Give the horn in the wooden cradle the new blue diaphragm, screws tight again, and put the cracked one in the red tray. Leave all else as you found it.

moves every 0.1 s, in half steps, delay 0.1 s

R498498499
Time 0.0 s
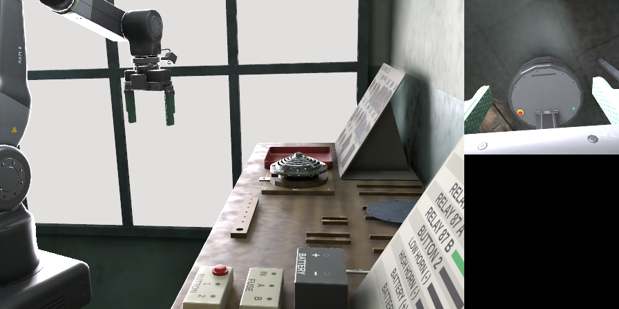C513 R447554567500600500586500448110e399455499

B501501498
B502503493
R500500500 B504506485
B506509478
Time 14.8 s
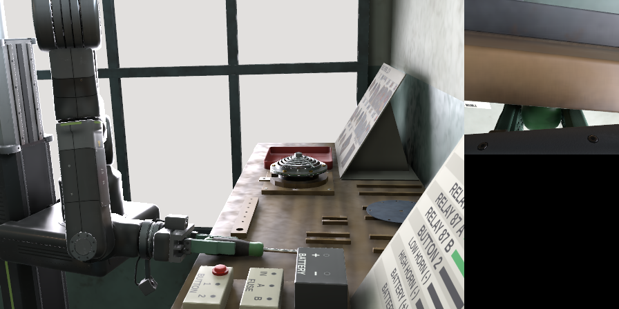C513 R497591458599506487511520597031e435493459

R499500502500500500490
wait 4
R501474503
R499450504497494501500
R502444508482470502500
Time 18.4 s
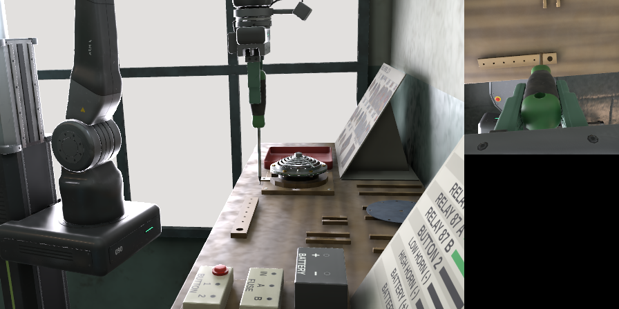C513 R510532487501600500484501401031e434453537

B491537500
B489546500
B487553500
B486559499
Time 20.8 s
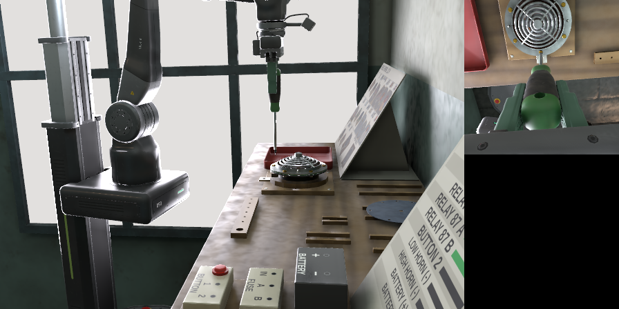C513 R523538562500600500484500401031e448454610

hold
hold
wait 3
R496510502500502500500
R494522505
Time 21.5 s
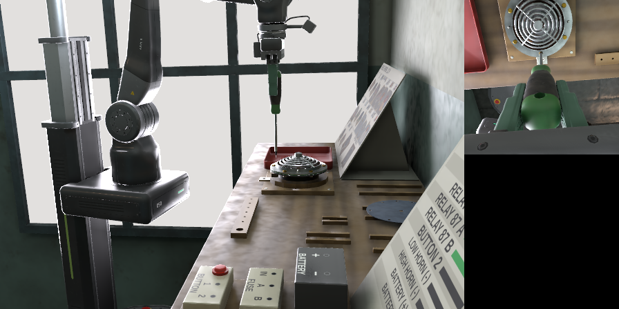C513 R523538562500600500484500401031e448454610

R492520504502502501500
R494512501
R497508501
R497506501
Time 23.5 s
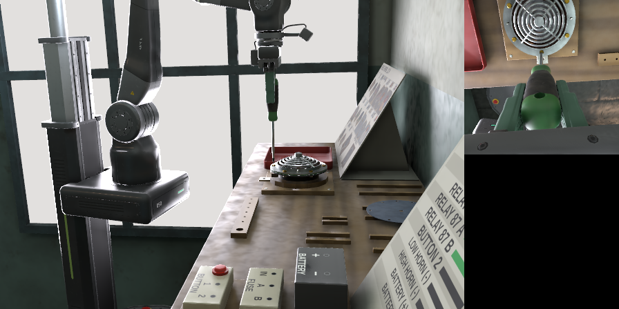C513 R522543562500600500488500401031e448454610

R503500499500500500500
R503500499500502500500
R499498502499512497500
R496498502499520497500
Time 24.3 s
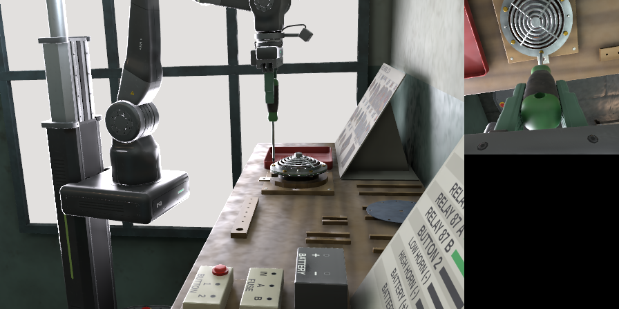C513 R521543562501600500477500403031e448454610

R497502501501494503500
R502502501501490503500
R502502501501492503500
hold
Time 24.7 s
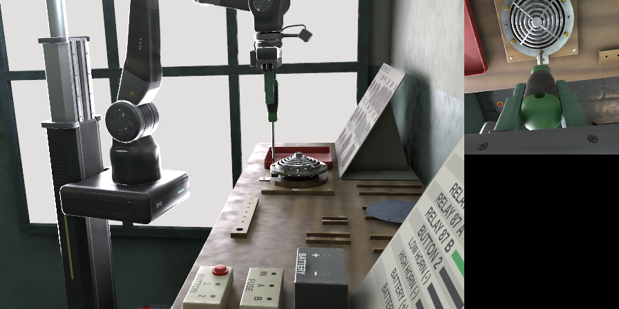C513 R522543562500600500482500402031e448454610

hold
hold
hold
R498504499
R498506499500492500500
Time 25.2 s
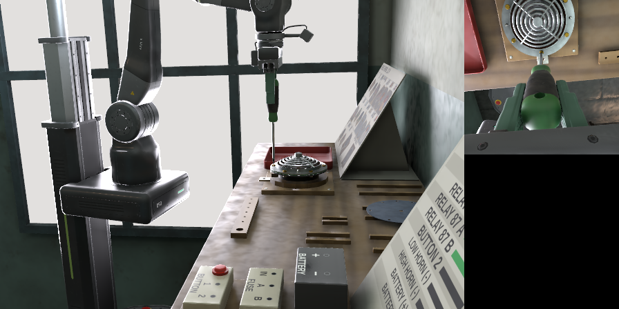C513 R522543562500600500482500402031e449454609

R500506500500452500500
R500506500498412499500
R500506500500394500500
R501506498500388500500
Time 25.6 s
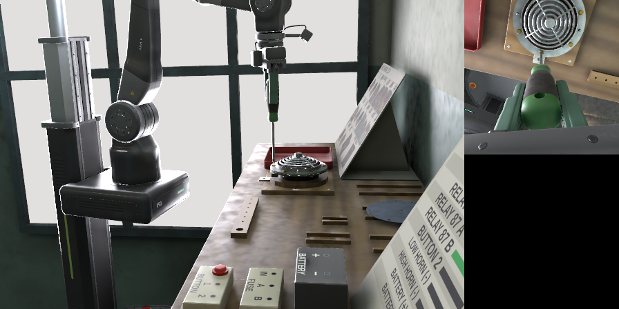C513 R522543562500600500537500407031e449454609

R500506500500388500500
R502504501500388500500
R502504501500388500500
R502502501500390500500
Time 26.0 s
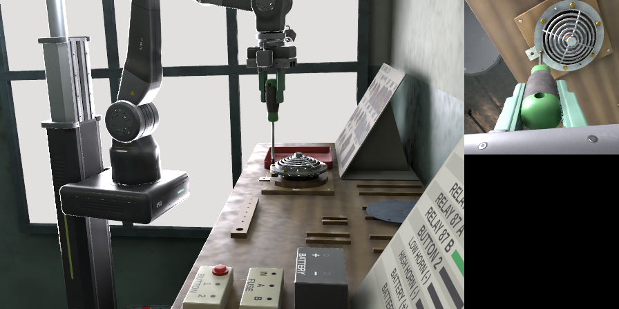C513 R522543562500600500594500467031e449454609

R502502501501390498500
R501502503501388498500
R502502504501388498500
R502500504500396500500
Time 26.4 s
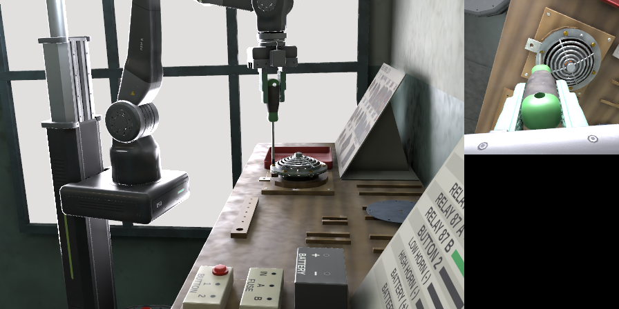C513 R522543562500600500587500549031e449454609

R501494503501436498500
R500488500501486498500
R498486499501546498500
R498492499500592500500
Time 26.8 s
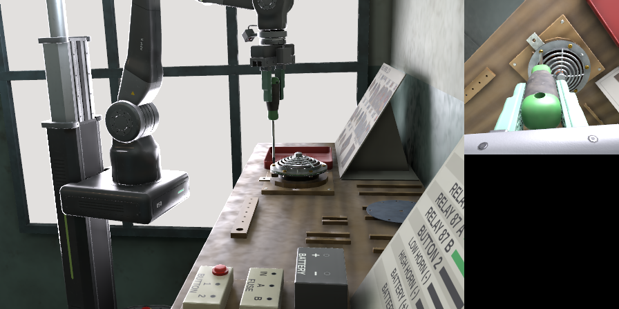C513 R523541562500600501581499559031e449454609

R496496499499608502500
R496496499499612502500
R496496502500612500500
R496496502500612500500
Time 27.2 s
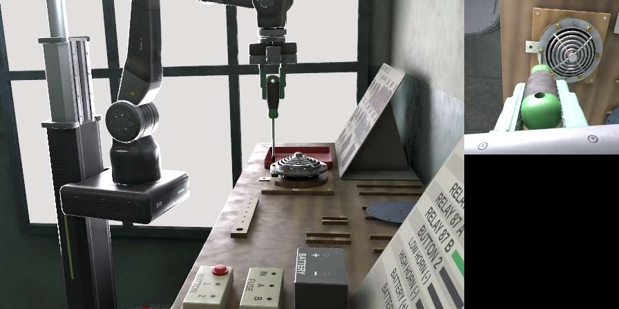C513 R522541562500600500598500478031e449454610

R494496501500612500500
R496496502500612500500
R496496502500614500500
R496498502500614500500
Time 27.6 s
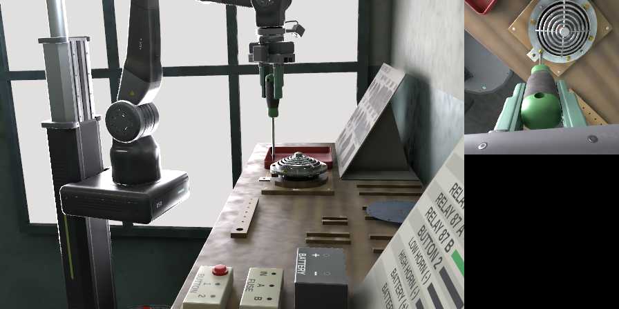C513 R522540562500600500546500411031e448454610

R498498503500612500500
R498496503500612500500
R499496504500614500500
R499496504500614500500
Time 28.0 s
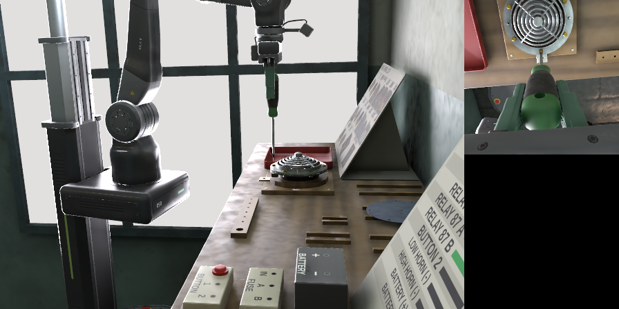C513 R522540562500600500462500407031e447454610

R501496503500612500500
R501498503500612500500
R501498503500614500500
R501498503500614500500
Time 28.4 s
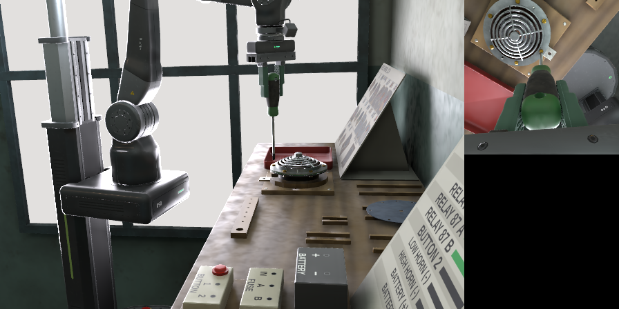C513 R522540563500600500405500469031e448454610

R501496503500612500500
R499496502500612500500
R500496500500612500500
R498496499500614500500
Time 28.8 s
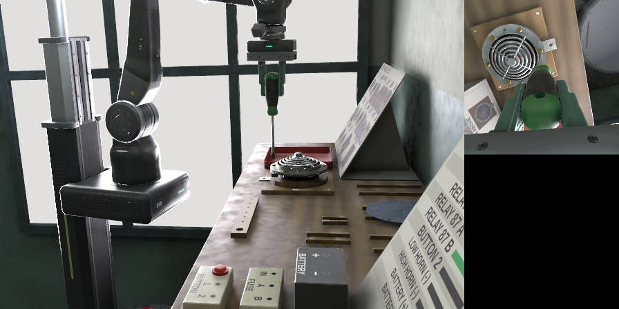C513 R523539563499600500415499552031e448454610

R498498499500614500500
R497498498498612499500
R496496499498612499500
R494496501500606500500
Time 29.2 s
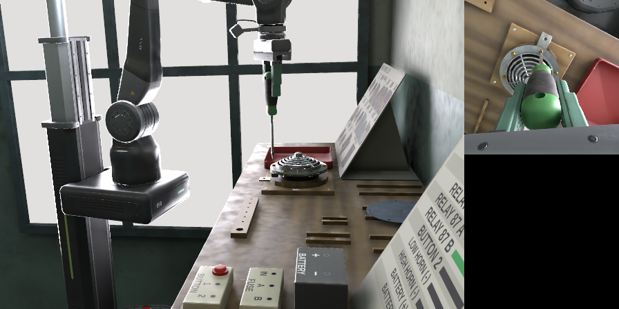C513 R522539562500600500485500599031e447454610

R496498502500566500500
hold
hold
R499498502500500500500
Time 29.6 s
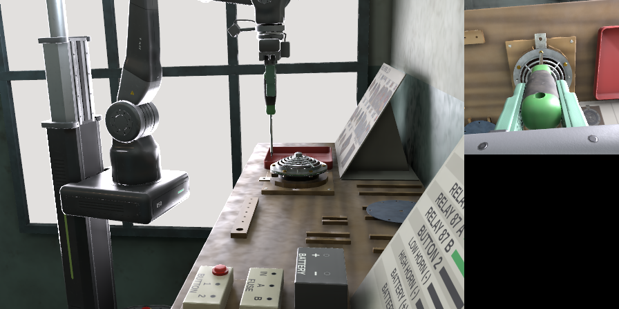C513 R522539562500600500514500599031e447454610

hold
R500500500
R503510499
R504520501
R502520501
R500516500500494500500
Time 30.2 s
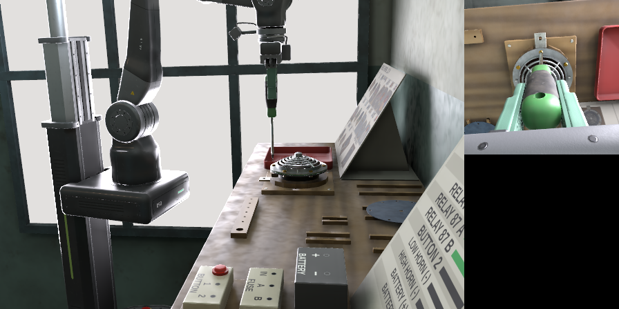C513 R523542562500600500514500599031e449454610

R497510501500456500500
R498508503500414500500
R498508503500394500500
R496508502500390500500
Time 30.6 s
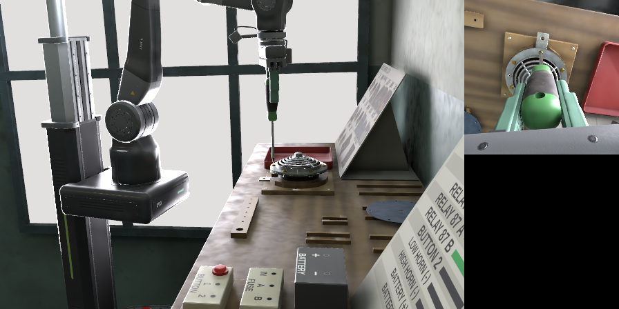C513 R523543563500600500471500596031e449454610

R497508501500392500500
R497506501500392500500
R497506501500392500500
R496506502500390500500
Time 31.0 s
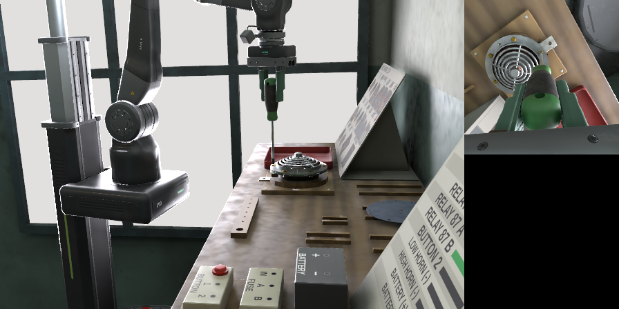C513 R522543563500600500410500543031e448454610

R496506502500390500500
R497506501502392501500
R497506501502392501500
R496506499502392501500
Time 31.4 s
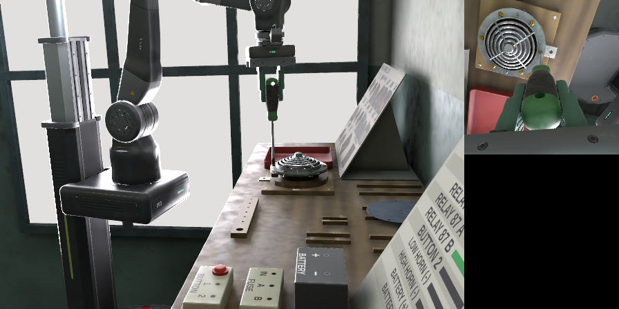C513 R522543563500600499407500463031e448454610

R496506499502390501500
R498506499502390501500
R498506499502392501500
R498506499502392501500
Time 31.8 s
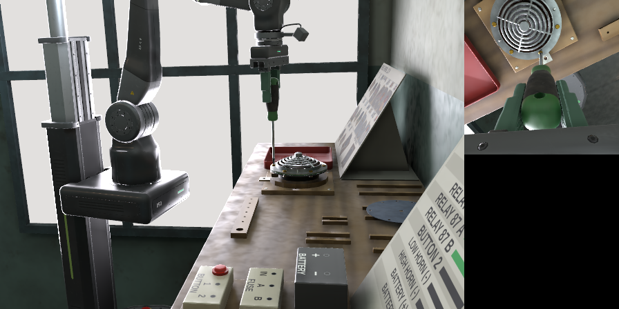C513 R522542562501600499465500406031e448454610

R497506501501390503500
R497508501501390503500
R497508501501392503500
R498508499501392503500
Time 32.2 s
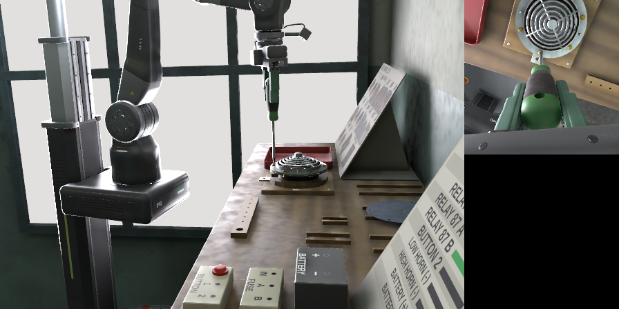C513 R522542562501600500545499411031e448454610

R500508500501392503500
R500508500501392503500
R499508502499390502500
R499508502499390502500
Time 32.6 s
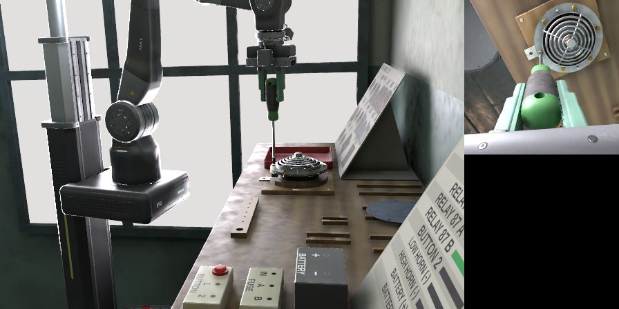C513 R522542562501600501596499473031e449454609

R499508502499390502500
R499508502499392502500
R499508502499392502500
R499506502499398502500
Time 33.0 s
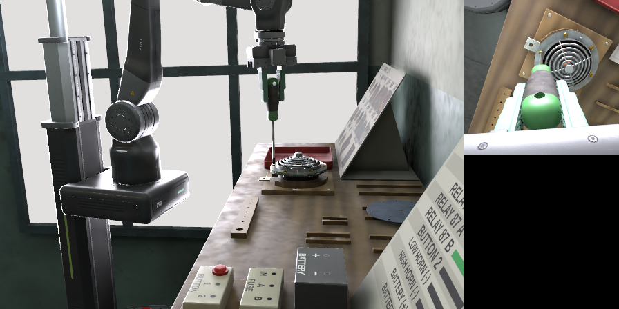C513 R522542562501600501585499552031e449454609

R499500502499436502500
R497492501499486502500
R498488499499542502500
R498490499500586500500
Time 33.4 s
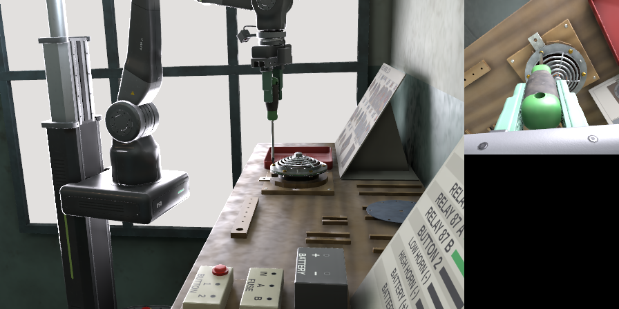C513 R522542562500600500565500576031e449454610

R498496499500604500500
R496498499500606500500
R496500502500606500500
R496500502500608500500
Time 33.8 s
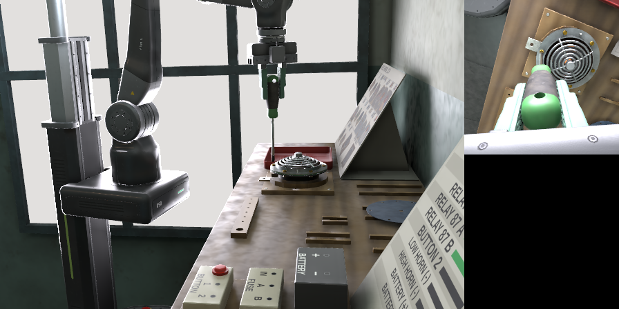C513 R522541562500600501600500508031e448454610

R497498501499608502500
R494498501500606500500
R496500502500606500500
R496498502500608500500
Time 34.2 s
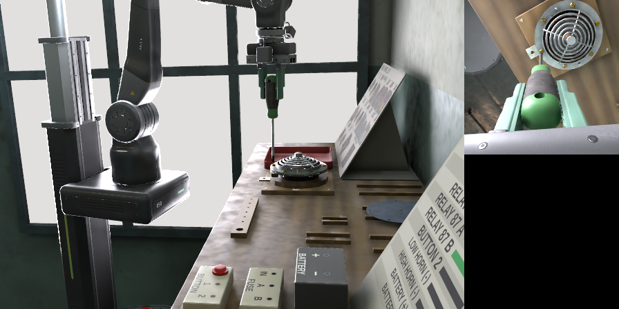C513 R521541562500600500573500432031e448454610

R498498503500608500500
R498500503500608500500
R498500503500608500500
R498498503500608500500
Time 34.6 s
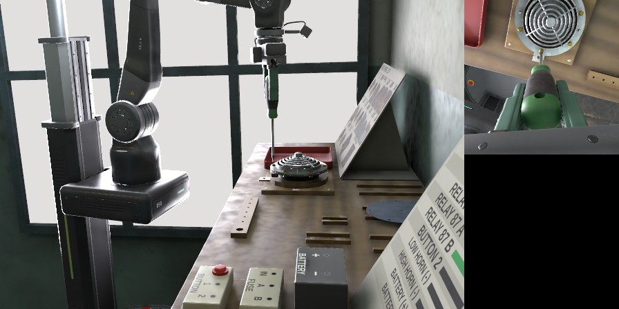C513 R521541562500600500499500400031e448454610

R498498503500608500500
R498500503500606500500
R499500502500606500500
R501498503500608500500
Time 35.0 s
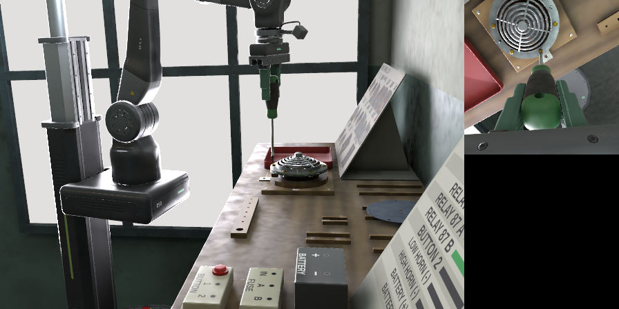C513 R521541563500600500426500433031e447454610

R501498503500608500500
R501498503500608500500
R502498501500608500500
R502498501500608500500
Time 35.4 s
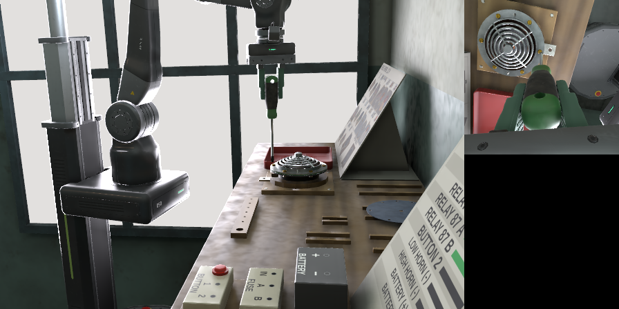C513 R522541563499600500400499509031e448454610

R500500500500608500500
R500500500498606499500
R502498501498606499500
R502496501500608500500
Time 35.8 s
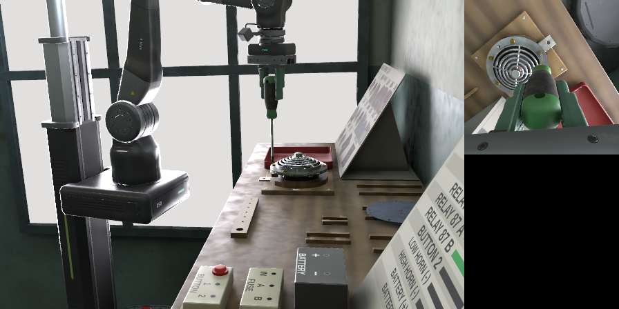C513 R522541563499600500439500579031e448454610

R501498498500608500500
R499500497500600500500
R498506499500562500500
R497512501500514500500
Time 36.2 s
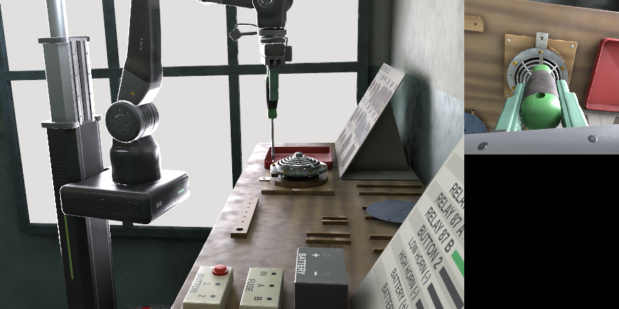C513 R523541562500600501511499599031e449454610

R499510502498458499500
R498506503500412500500
R498506503500394500500
R498506503500392500500
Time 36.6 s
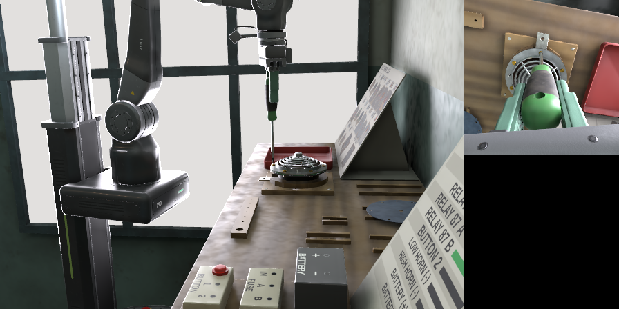C513 R522542562500600500471500596031e449454610

R498506503500390500500
R496506502501390498500
R497506501503390499500
R497506501502398501500
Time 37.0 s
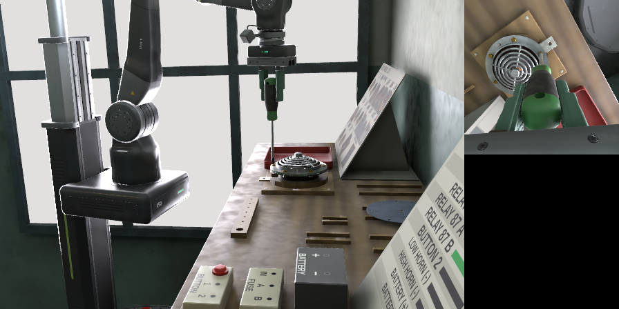C513 R522542563500600499410500543031e448454610

R496506502502436501500
hold
hold
R499506502502498501500
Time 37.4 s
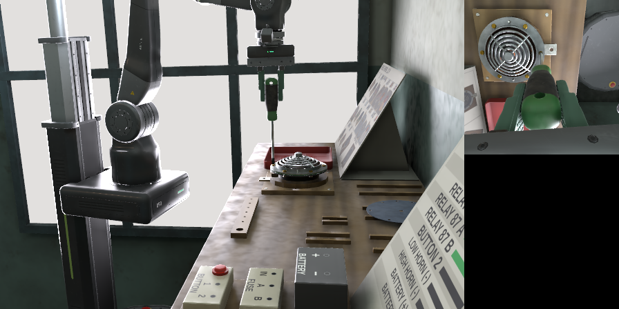C513 R522542563500600499400500507031e448454610

hold
R499506502502492501500
R497506501502454501500
R497506501502412501500
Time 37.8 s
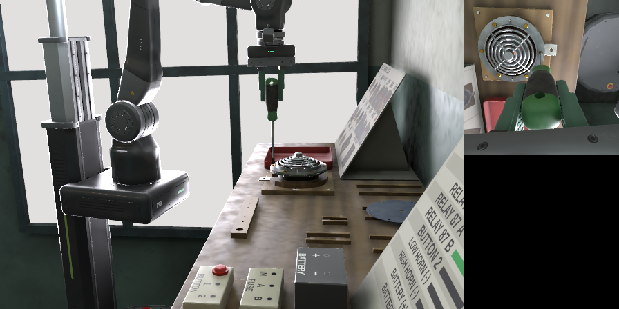C513 R522542562500600499400500491031e448454610

R496506502502394501500
R494506501502390501500
R496506499502390501500
R496506499502390501500
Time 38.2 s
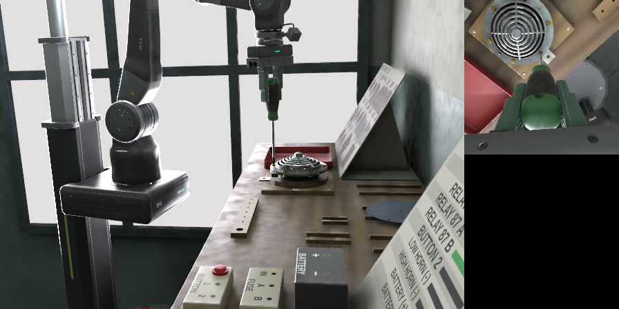C513 R522542562501600499438500422031e448454610

R497506501501390503500
R498506499501390503500
R498506499501390503500
R497506501501392503500
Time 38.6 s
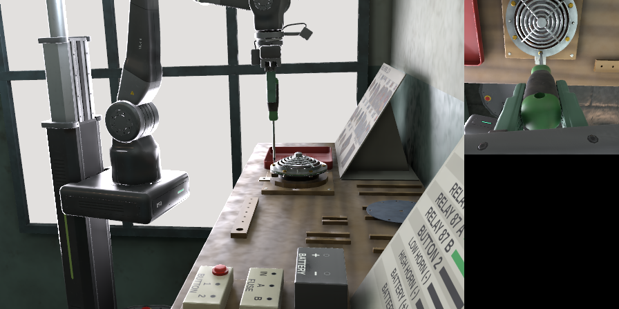C513 R522542562501600500516500401031e448454610

R497506501499392502500
R497506501499390502500
R498506499498390503500
R500506500498390503500
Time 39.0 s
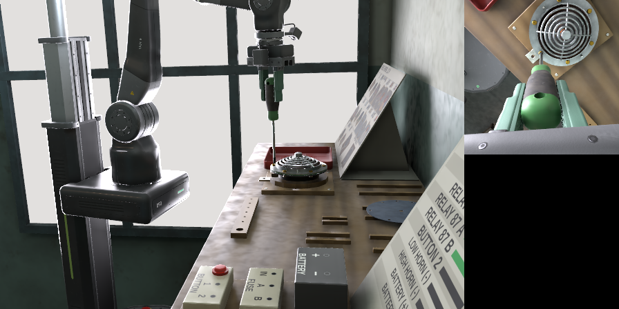C513 R522542562502600500583499445031e448454610

R499506502498390503500
R499508502499390502500
R499508502499390502500
R499508502499390502500
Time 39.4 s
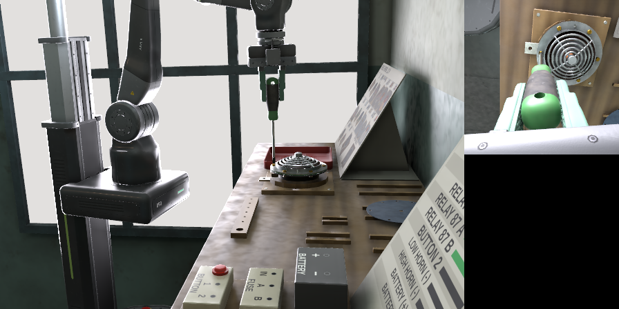C513 R522542562501600501597499524031e449454609

R499508502499390502500
R499508502499398502500
R499508502499436502500
hold
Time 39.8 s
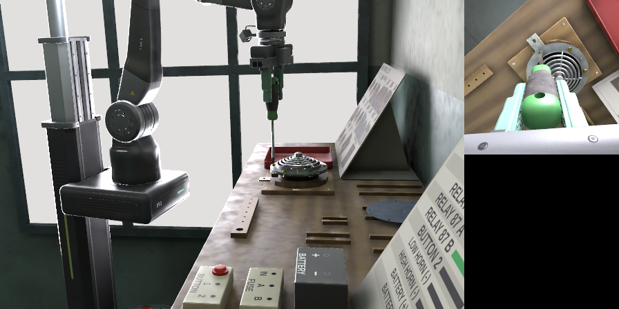C513 R522542562500600501561499580031e449454609

R498508499
hold
R498506499
R498498499
R498492499497506501500
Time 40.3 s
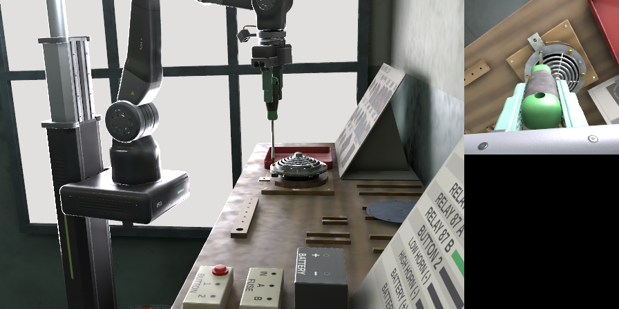C513 R522542562500600501560499580031e449454609

R498490499497544501500
R497492501500586500500
R498494499500604500500
R497496501500606500500
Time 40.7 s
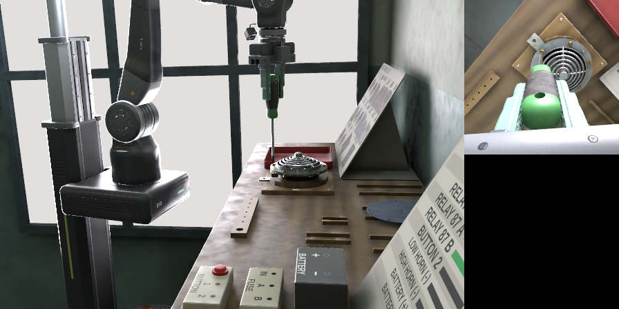C513 R522541562500600500588500547031e449454610

R497498501500606500500
R496496499500608500500
R494496501500608500500
R496496502500608500500
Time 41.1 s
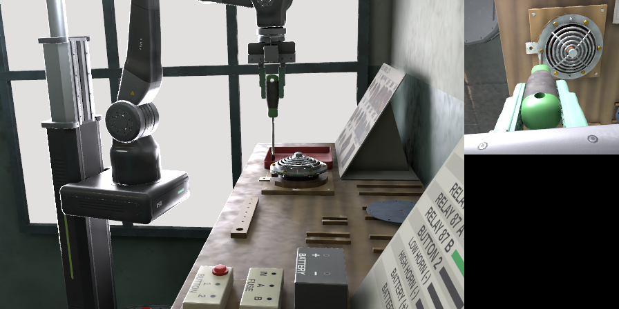C513 R522540561500600500594500467031e448454610

R496498502500608500500
R496498502500606500500
R498496503500606500500
R498496503500608500500
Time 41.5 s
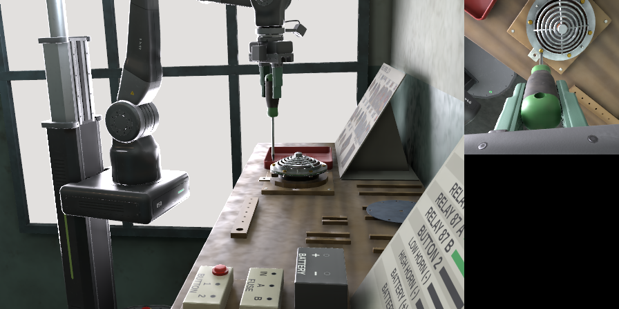C513 R522540562500600500540500408031e447454610

R497498505500608500500
R497498505500608500500
R499496504500608500500
R501496503500608500500
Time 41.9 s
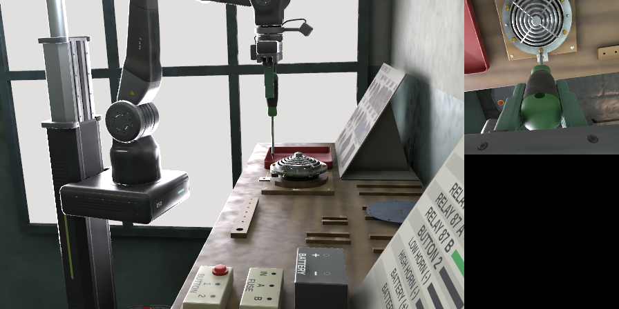C513 R521540563500600500459500409031e447454610

R501496503500606500500
R502496501500606500500
R500498500500608500500
R499498502500608500500
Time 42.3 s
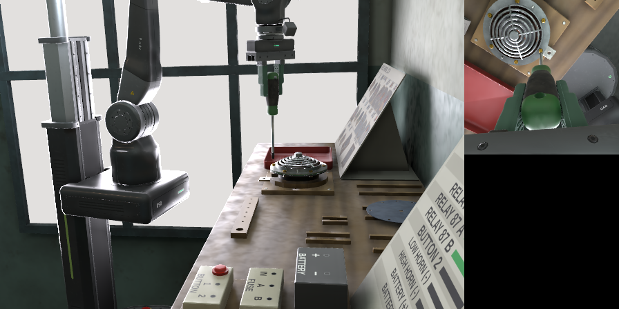C513 R522539563499600500405499468031e447454610

R501498503500608500500
R502496501500608500500
R500496500500608500500
R498496499498608499500
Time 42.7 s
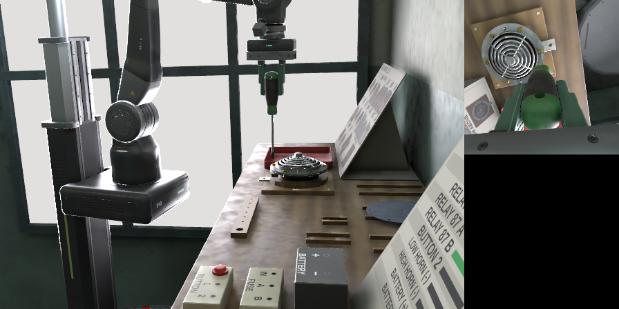C513 R522539563499600501413499549031e448454610

R497496501498608499500
R496496499500606500500
R496498499500606500500
R496498502500600500500
